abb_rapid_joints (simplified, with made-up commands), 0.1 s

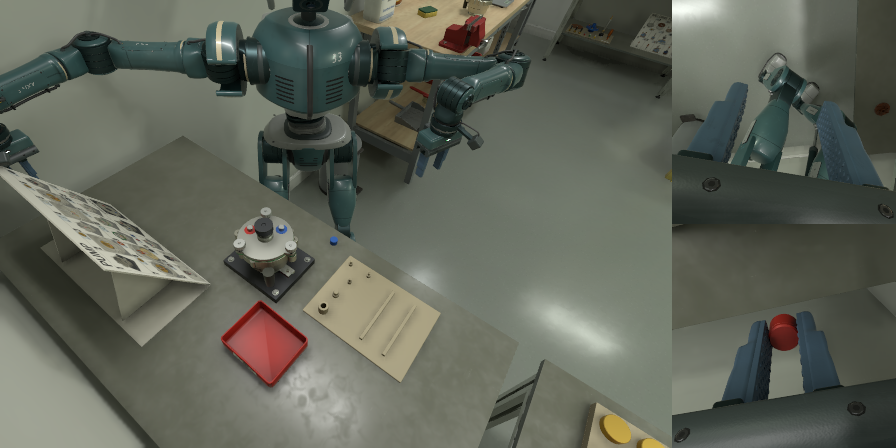R joints 80 96 -80 67 -90 90 102, 293 -704 126, 0 -1 -100, 76 -65 1, 20. L joints 110 80 -97 132 -78 98 -99, 312 306 181, -1 0 -100, 47 -88 0, 52. Torso joints 409. Base. Camera 977 -27 777, -63 10 -77, 8 100 6
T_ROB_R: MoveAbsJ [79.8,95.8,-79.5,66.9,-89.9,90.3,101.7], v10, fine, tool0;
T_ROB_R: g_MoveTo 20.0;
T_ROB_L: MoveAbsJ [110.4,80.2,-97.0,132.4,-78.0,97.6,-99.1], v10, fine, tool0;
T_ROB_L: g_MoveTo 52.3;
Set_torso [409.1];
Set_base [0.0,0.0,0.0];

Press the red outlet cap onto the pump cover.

T_ROB_R: MoveAbsJ [88.2,100.3,-80.1,74.5,-92.5,97.7,104.5], v400, fine, tool0;
T_ROB_R: g_MoveTo 0.0;
T_ROB_L: MoveAbsJ [110.7,80.2,-97.2,132.4,-78.0,97.6,-99.1], v20, fine, tool0;
